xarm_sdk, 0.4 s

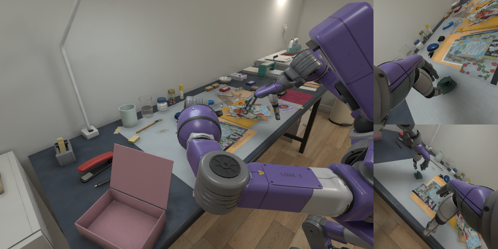R 460 -30 162, -1 0 -100, 97 26 -1, 96, tips 15 -12 123, 21 106 124, 4 106 125, -13 107 122. L 648 170 66, 4 -2 -100, -86 51 -4, 24, tips 15 -29 123, 21 -67 125, 4 -68 125, -13 -67 121. Camera 176 649 526, 62 -60 -51, -71 -71 -4
right.set_servo_cartesian([460.0, -30.0, 161.8, -179.5, 0.0, 105.0])
right.set_gripper_position(850)
right.move_thumb(15.0, -12.1, 123.0)
right.move_index(21.1, 105.7, 124.2)
right.move_middle(4.0, 106.0, 125.2)
right.move_ring(-12.5, 106.7, 121.6)
left.set_servo_cartesian([647.7, 169.9, 65.7, -177.7, 0.3, -120.6])
left.set_gripper_position(213)
left.move_thumb(15.2, -28.6, 123.3)
left.move_index(20.9, -67.4, 124.7)
left.move_middle(4.0, -68.0, 124.8)
left.move_ring(-12.7, -67.4, 121.4)

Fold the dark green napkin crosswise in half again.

right.set_servo_cartesian([460.0, -30.1, 161.7, -179.5, 0.0, 105.0])
right.move_thumb(14.9, -12.0, 123.1)
right.move_index(21.1, 105.6, 124.3)
right.move_middle(4.0, 106.2, 125.1)
right.move_ring(-12.6, 106.7, 121.6)
left.set_servo_cartesian([648.8, 161.5, 40.5, -171.0, -0.4, -131.2])
left.set_gripper_position(215)
left.move_thumb(15.1, -26.9, 123.9)
left.move_index(20.9, -66.4, 125.9)
left.move_middle(4.0, -66.6, 125.1)
left.move_ring(-12.8, -67.0, 121.4)
